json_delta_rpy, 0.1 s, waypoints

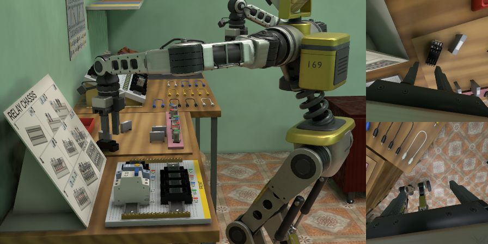R 384 -242 204, 0 0 -100, 0 -100 0, 110. L 410 500 68, -1 0 -100, 15 -99 0, 41. Base. Camera -574 1546 515, 54 -79 -28, -83 -56 -1

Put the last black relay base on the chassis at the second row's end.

{"right": {"position": {"x": 0.4, "y": 0.1, "z": 0.0}, "rotation": {"roll": 0.0, "pitch": 0.1, "yaw": 0.0}}, "left": {"position": {"x": 26.0, "y": -6.4, "z": -7.8}, "rotation": {"roll": 0.1, "pitch": -0.6, "yaw": -2.2}}}
